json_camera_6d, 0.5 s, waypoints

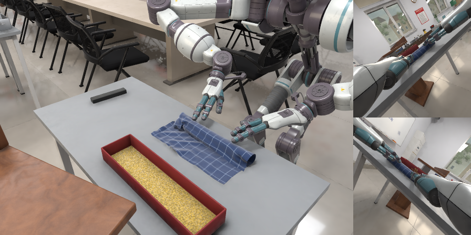R 130 6 1097, -15 96 23, -43 15 -89, 36, tips 72 128 92, 38 177 119, 7 190 126. L 288 101 945, -34 85 40, 88 14 45, 36, tips 72 -128 92, 38 -177 119, 6 -190 125. Base. Camera 1363, -2 -84 -55
{"right": {"position": [0.130, 0.006, 1.097], "rotation": [0.892, 0.231, -0.388, -0.426, 0.147, -0.893], "gripper": 0.036, "thumb": [0.072, 0.128, 0.092], "index": [0.038, 0.177, 0.119], "middle": [0.007, 0.190, 0.126]}, "left": {"position": [0.288, 0.101, 0.945], "rotation": [-0.325, -0.509, 0.797, 0.883, 0.139, 0.449], "gripper": 0.036, "thumb": [0.072, -0.128, 0.092], "index": [0.038, -0.177, 0.119], "middle": [0.006, -0.190, 0.125]}, "base": [0.000, 0.000, 0.000]}

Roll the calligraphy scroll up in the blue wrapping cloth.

{"right": {"position": [0.114, 0.012, 1.085], "rotation": [0.892, 0.231, -0.388, -0.426, 0.147, -0.893], "gripper": 0.035, "thumb": [0.072, 0.128, 0.092], "index": [0.038, 0.177, 0.119], "middle": [0.006, 0.189, 0.126]}, "left": {"position": [0.271, 0.109, 0.932], "rotation": [-0.325, -0.510, 0.797, 0.883, 0.137, 0.448], "gripper": 0.035, "thumb": [0.072, -0.128, 0.092], "index": [0.038, -0.177, 0.119], "middle": [0.006, -0.189, 0.126]}, "base": [0.000, 0.000, 0.000]}
